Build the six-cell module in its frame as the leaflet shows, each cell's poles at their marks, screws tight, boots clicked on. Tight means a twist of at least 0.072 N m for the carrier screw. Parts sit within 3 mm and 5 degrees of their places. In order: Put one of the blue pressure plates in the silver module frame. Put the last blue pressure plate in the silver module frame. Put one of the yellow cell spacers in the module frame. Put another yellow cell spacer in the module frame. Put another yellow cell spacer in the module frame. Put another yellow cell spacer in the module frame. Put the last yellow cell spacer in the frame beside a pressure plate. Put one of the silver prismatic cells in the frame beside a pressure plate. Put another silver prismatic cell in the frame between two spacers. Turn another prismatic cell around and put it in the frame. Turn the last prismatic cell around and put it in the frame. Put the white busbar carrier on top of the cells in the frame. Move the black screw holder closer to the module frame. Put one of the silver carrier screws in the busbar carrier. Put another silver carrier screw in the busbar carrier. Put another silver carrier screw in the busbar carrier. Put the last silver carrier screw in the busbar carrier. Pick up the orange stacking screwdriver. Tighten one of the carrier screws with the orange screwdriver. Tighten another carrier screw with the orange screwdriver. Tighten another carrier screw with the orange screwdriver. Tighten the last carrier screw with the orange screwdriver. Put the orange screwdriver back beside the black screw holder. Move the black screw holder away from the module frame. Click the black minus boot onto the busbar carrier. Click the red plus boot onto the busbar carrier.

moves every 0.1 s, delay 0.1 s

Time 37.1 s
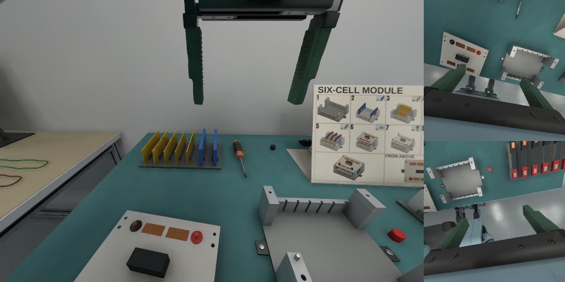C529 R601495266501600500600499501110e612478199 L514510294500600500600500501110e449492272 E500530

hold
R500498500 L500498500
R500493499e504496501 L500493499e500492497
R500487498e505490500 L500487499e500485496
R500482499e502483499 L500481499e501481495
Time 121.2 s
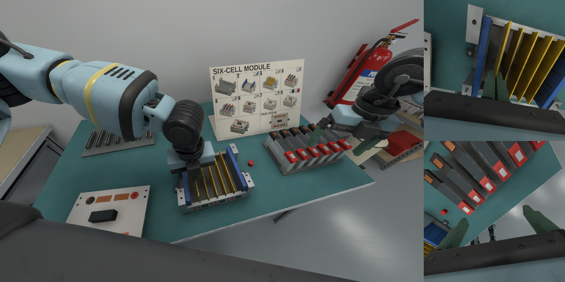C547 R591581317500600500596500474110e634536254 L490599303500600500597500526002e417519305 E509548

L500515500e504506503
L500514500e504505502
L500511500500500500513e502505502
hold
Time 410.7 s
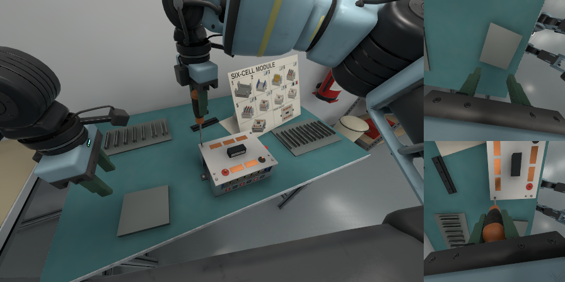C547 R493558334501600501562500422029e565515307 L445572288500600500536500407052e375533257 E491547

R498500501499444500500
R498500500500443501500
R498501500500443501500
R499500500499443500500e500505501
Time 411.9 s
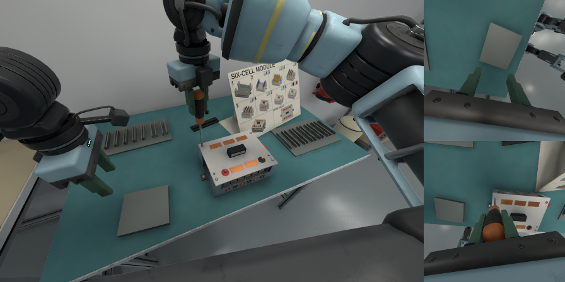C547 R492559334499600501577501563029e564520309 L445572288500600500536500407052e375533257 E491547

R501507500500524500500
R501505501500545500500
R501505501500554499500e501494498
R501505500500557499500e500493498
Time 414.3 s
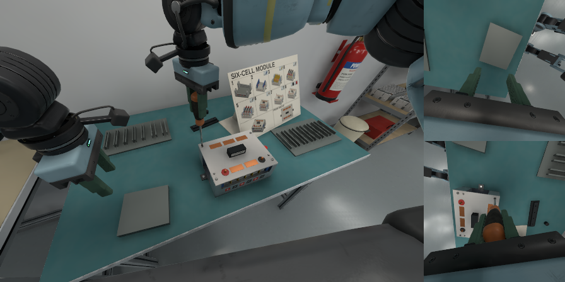C547 R492560333499600498437501578029e562501301 L445572288500600500536500407052e375533257 E491547

R500494500500478500500
R501497499500455501500
R502500499500445501500
R502500500500444500500
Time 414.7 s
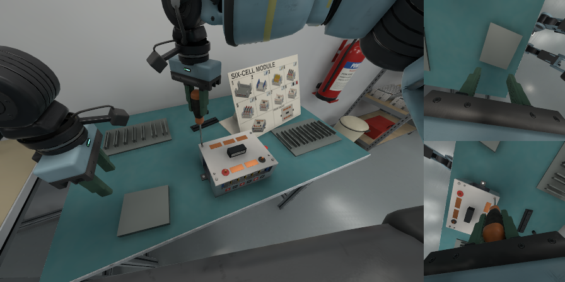C547 R492558332499600498411500545029e563502301 L445572288500600500536500407052e376533257 E491547

R502500500499444500500e501508504
R501500500499443500500
R501499501500443501500
R501500501500443501500
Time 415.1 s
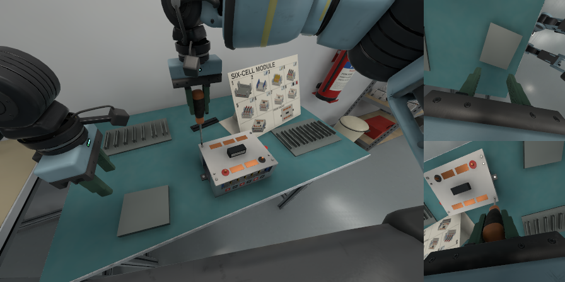C547 R493558332501600498408500461029e564506304 L445572288500600500536500407052e375533257 E491547

R501500501500444500500
R501501501500443500500
R501500501499443500500e502506502
R501500502499444500500
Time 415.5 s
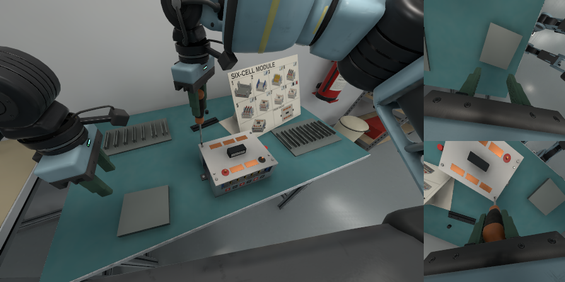C547 R493559333502600500470500404029e564511306 L445572288500600500536500407052e376533257 E491547

R500500502499444501500
R499501502499444501500
R499500501500443501500
R499500501500443500500e500506502
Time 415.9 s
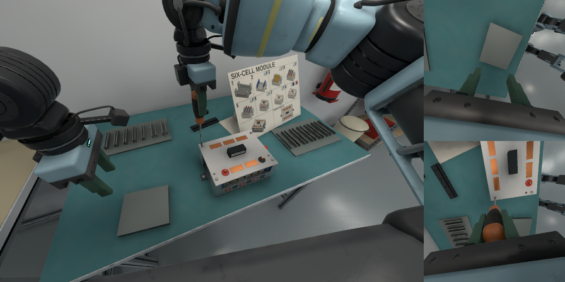C547 R493559334501600501562500421029e564516307 L445572288500600500536500407052e375533257 E491547

R499500501500443500500
R498500500499443500500
R499500500499443500500
R498500500499444501500e501505501
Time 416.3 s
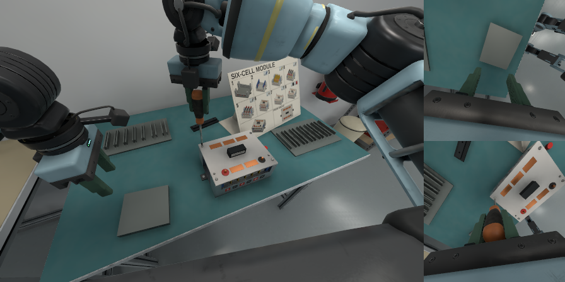C547 R493559334500600501599500486029e564518308 L445572288500600500536500407052e375533257 E491547

R498500500500444501500
R499500499500448500500
R500500499500467500500
R499500500500489500500
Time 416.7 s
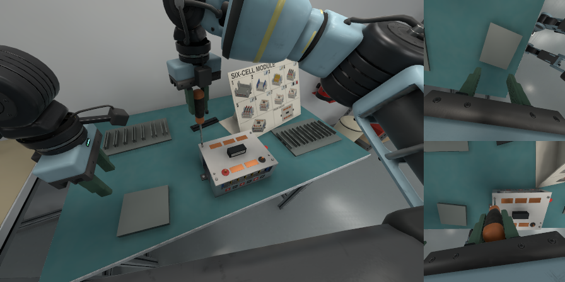C547 R492558334499600501580500560029e564520309 L445572288500600500536500407052e375533257 E491547

R500499500500498500500
hold
hold
R500505500
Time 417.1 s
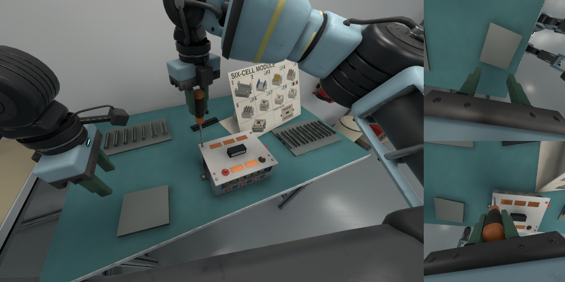C547 R492558334499600501577501564029e564521309 L445572288500600500536500407052e375533257 E491547

R500510500500504500500
R500508501500524500500
R501505501500545500500e501495499
R501505501500555499500
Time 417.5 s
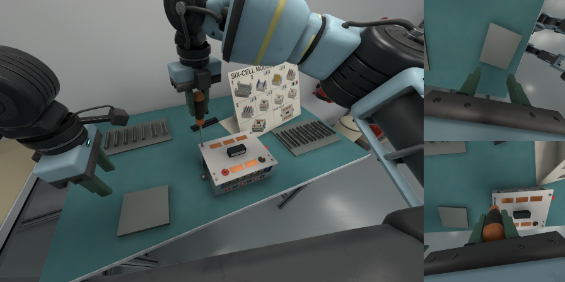C547 R492560334499600501590501543029e564521309 L445572288500600500536500407052e375533257 E491547

R501505500500557499500
R501505500500557499500
R501505500501557500500
R501505499501558500500
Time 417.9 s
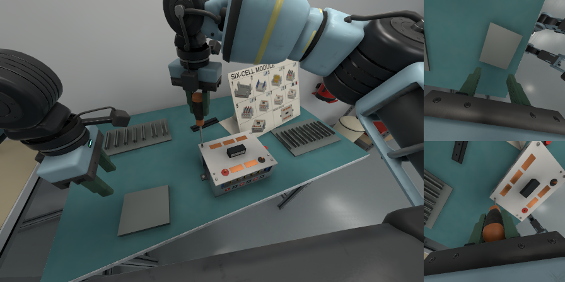C547 R493561334501600501592500460029e564519309 L445573288500600500536500407052e375534257 E491547

R501505499500558500500e500493498
R500505499500557500500e500491497
R500505499500557499500
R500505499501558499500
